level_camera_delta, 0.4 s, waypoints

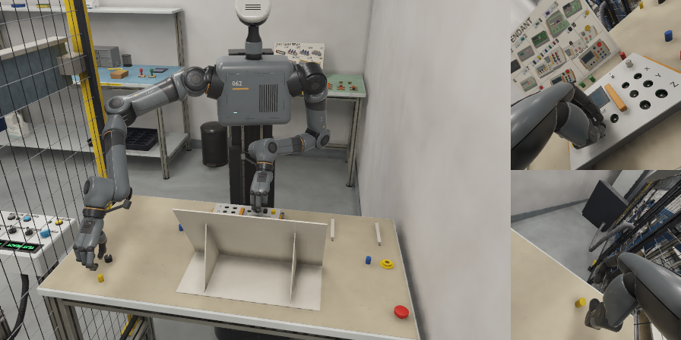R -472 793 947, 0 100 0, -18 0 -98, 14, tips 17 25 108, 26 67 109, 6 43 75, -13 40 66. L 5 808 1282, 0 100 0, 18 0 98, 6, tips 18 -34 123, 24 -57 124, 6 -55 124, -14 -42 57. Camera 863, 0 45 89, 100 0 0

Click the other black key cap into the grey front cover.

R500500500501500500501t500500500i500499500m500500500r500500500 L500500498500498501494t503475490i499512496m500515492r500500500
